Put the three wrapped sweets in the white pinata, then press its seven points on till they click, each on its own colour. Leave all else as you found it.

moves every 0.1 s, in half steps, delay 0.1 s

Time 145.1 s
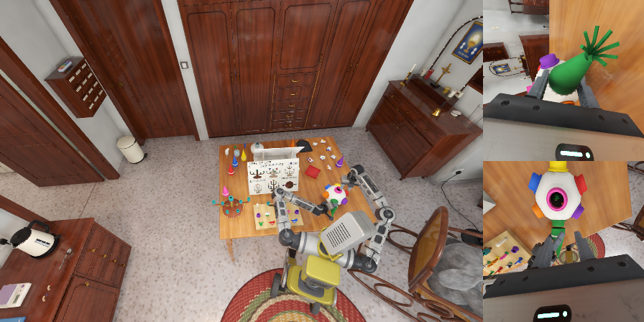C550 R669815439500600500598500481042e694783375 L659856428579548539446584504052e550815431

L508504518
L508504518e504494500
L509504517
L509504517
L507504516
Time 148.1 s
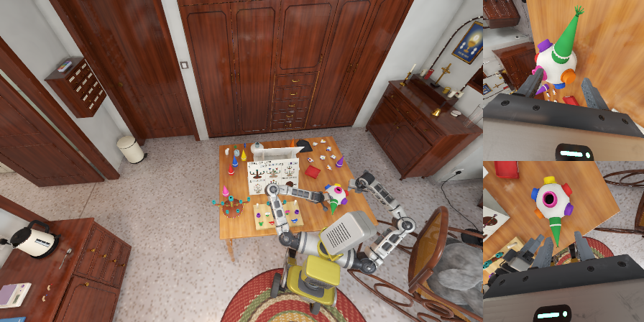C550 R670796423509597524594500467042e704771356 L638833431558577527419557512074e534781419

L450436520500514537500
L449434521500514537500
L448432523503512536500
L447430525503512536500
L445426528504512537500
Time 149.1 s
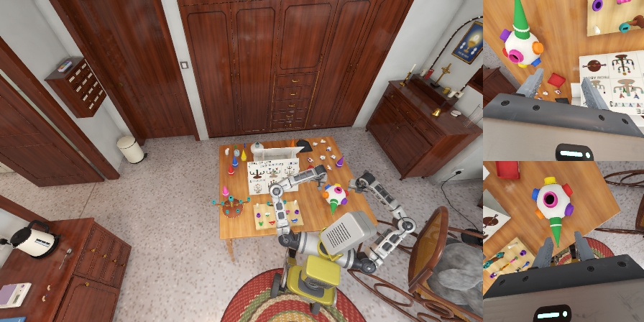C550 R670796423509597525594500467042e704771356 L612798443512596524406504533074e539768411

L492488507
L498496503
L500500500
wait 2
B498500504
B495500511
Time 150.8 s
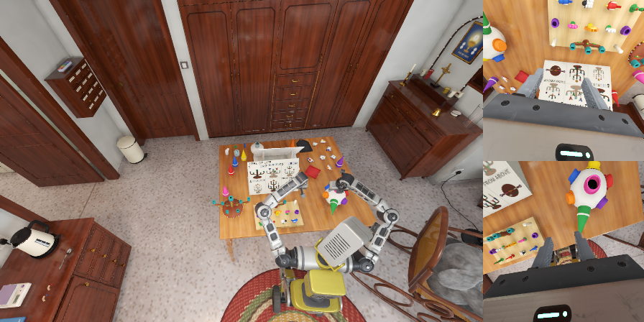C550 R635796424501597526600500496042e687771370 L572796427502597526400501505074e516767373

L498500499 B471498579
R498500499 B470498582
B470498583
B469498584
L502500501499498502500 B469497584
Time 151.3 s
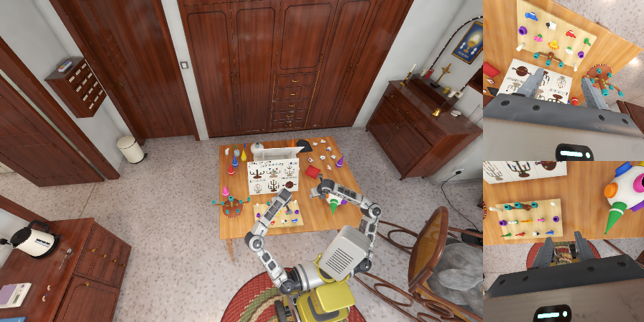C550 R598796412493597525596500528042e663771379 L538796395493597525404501472074e501767321

B470497584
R502500501 B471498582
B471498579
B472498576
B474498572
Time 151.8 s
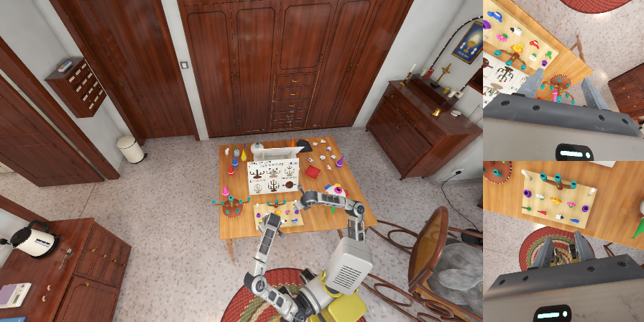C550 R571796394486597522585500553042e646771379 L519796360486597522416500446074e503766285

B476499567
B477499562
B479499557
R502500501 B482499550
B485499543
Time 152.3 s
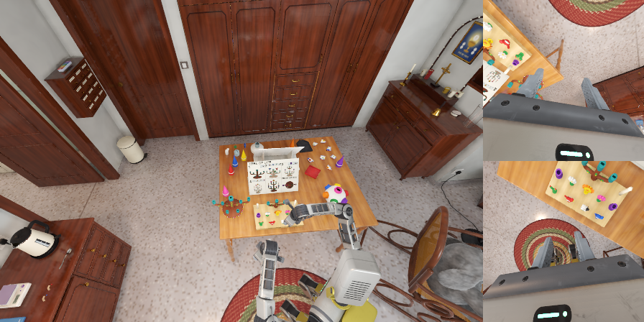C550 R552796370481597518568500574042e626771375 L510796324481597517433500426074e516766244

B487500535
R502500501 L501500503 B490500528
L501500503500502500500 B493500520
B496500512
R501500503 B499500505
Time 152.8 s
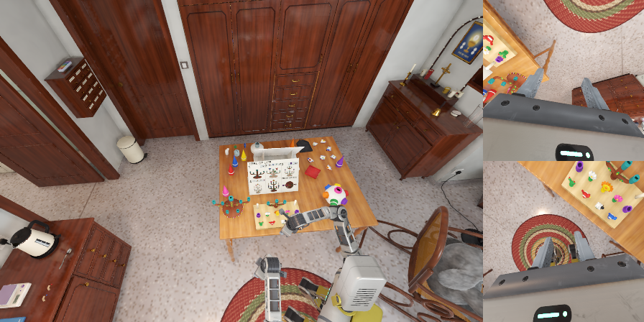C550 R546796359479597515559500580042e621771373 L509796309479597515441500420074e522766233

B505500506
B513500513
R497502501 B522500522
B530501530
B537501538
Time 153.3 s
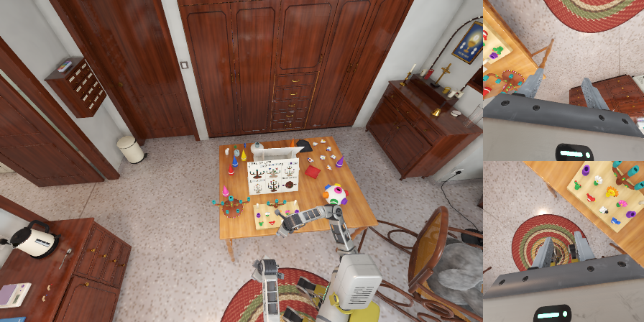C550 R537795359478596514555500584042e607771378 L502796307478597514445500417074e517767231

B544502545
R497502498 L498500499 B551502552
B556503558
B561504563
B565504566
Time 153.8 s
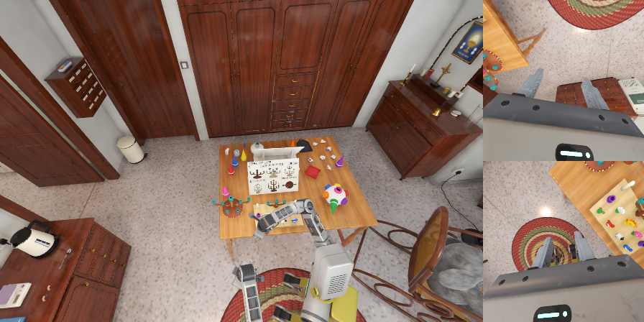C550 R498796355476597510538500592042e561771387 L474796297476597510461500408074e503767225

B568504569
L498502499500498500500 B570505572
B571505574
B571505574
B571505572
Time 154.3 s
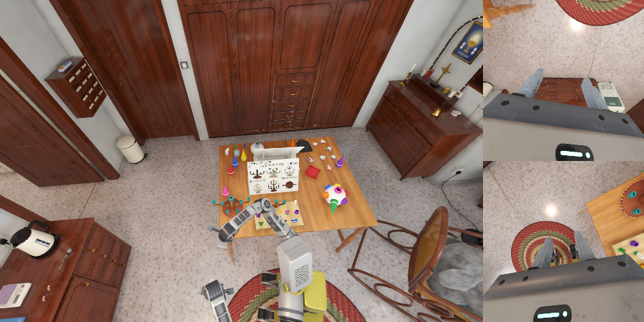C550 R446796337474597503513500599042e498771384 L438796275474597503488500401074e485767213

B569505570
B566504568
B562503564
B557503559
B552503553
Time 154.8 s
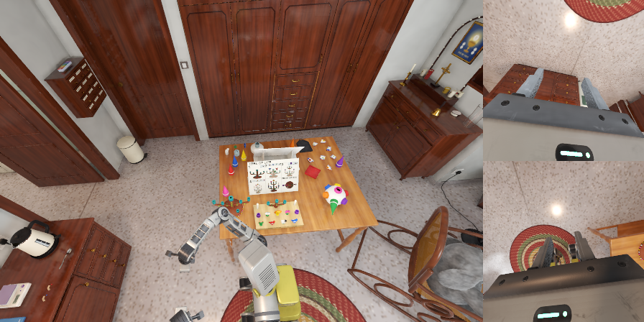C550 R406796311474597497490500599042e452771371 L412796249474597497511500401074e473767201

B546502547
R502498501 B540501541
L501498503 B532501533
B524501525
B516500516
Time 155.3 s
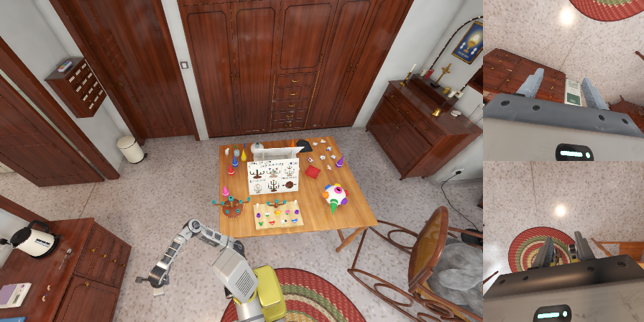C550 R380796286475597493472500596042e413771352 L397796225475597493528500404074e465767189

R502498504 L501500503500502500500 B508500508
R501500503500500500500 B503500501
B503500496
R500500500 B508500491
B513500487
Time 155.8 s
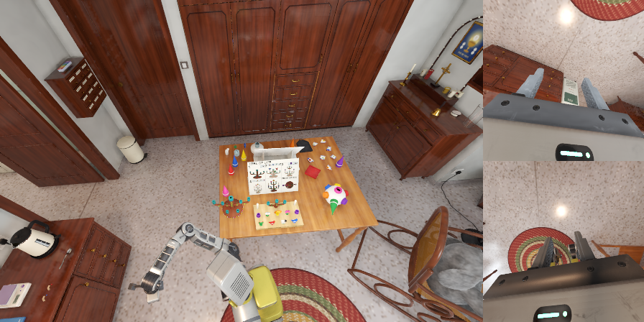C550 R377795283475597492470500596042e410771350 L395796223475597493529500404074e464767188

B517500484
L500500500 B520499480
B523499476
L499500502 B527499471
B531499468
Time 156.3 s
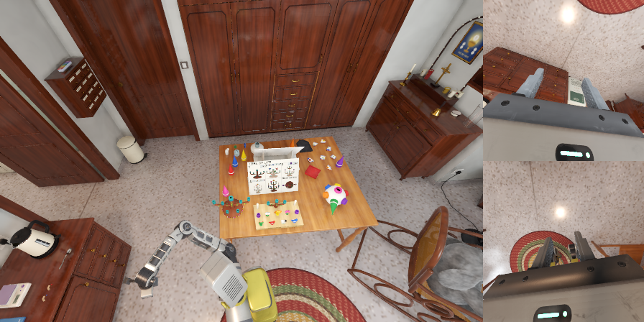C550 R367796289475597494478500598042e404771355 L380796228475597494522500402074e443767188

B535499464
B538499461
R499500502 B541499457
L499500502 B544498454
B548498450
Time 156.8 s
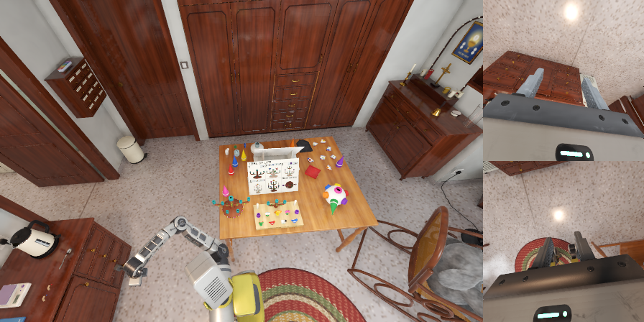C550 R349796303474597498492500600042e395771363 L353796241474597498507500400074e409767192

B551497447
B553497444
B556497441
B559497438
B561496436
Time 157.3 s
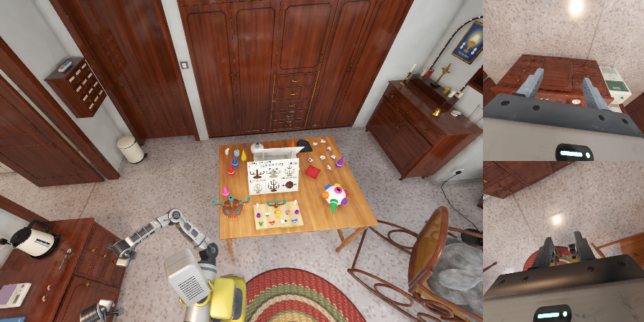C550 R328795328474597503513500599042e385771377 L319796266475597503487500401074e362767207

R501502503 B563496434
B565496432
B568496429
B570495427
B571495426
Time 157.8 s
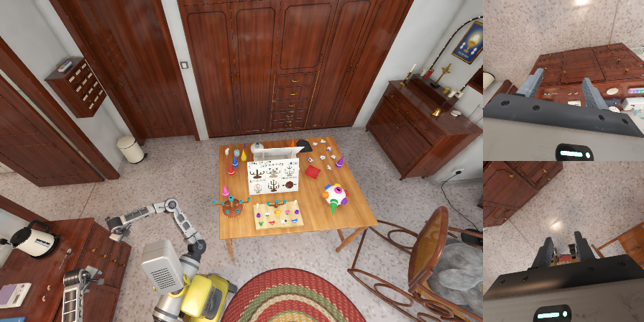C550 R309796363476597510538500593042e377771397 L285796305476597510462500408074e311767238

L501500503 B572495424
B573495423
B575495422
B576495421
B576494420
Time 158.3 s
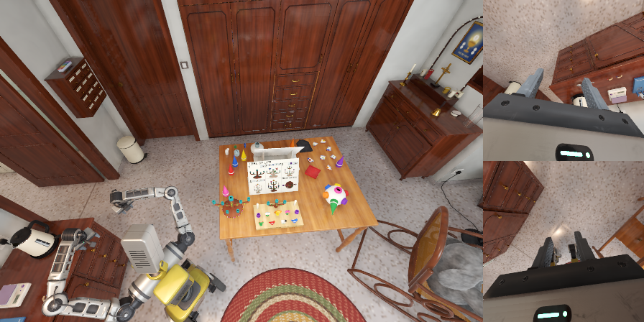C550 R300796402479597516560500580042e374771415 L262796352480597515440500420074e274767276

B576494420
B577494419
B577494419
B577494419
B576495420
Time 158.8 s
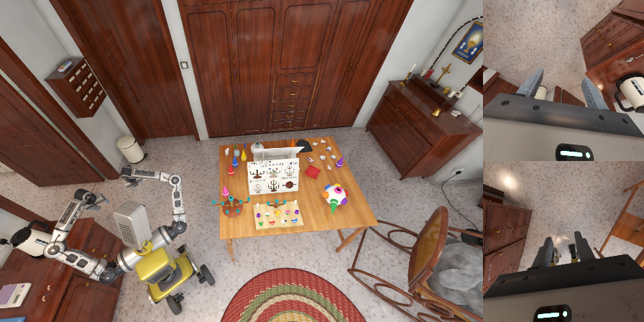C550 R304796454485597521583500556042e379771444 L251796419486597521417500444074e235767350

B576495420
B576495421
B575495422
B573495423
B572495425
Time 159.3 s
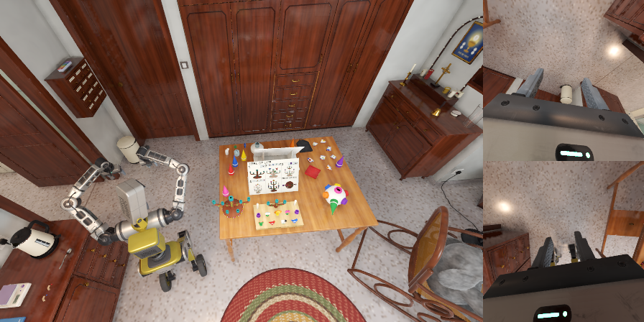C550 R321796496492597525596500529042e390771465 L261796479493597524404500471074e225767416

B571495426
B569495428
B567495429
B565496432
B563497434
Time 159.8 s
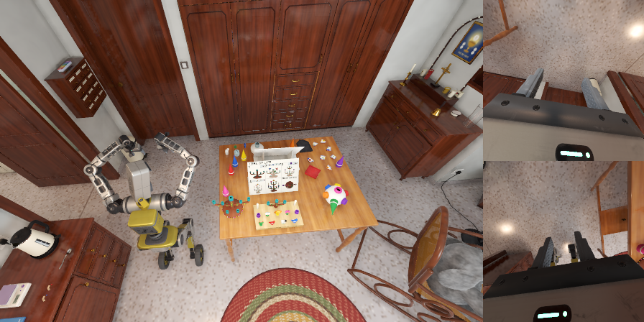C550 R344796527499597526600500505042e401771478 L282796524499597525400500495074e230767466

B561497436
B558497439
R500500500 B556497442
B553497445
B550497447
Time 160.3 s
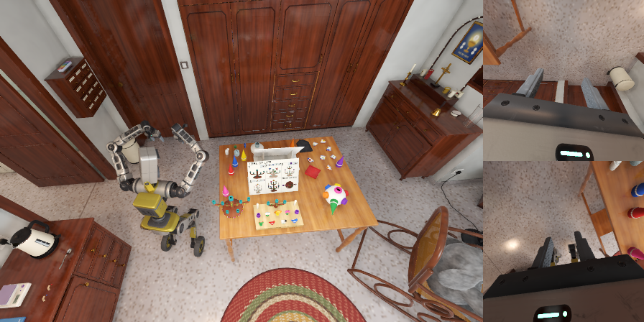C550 R373796550505597525598500482042e417771489 L311796562505597525402500519074e248767517

B547498451
B544498454
L497500501 B540498458
B537499461
B534499465
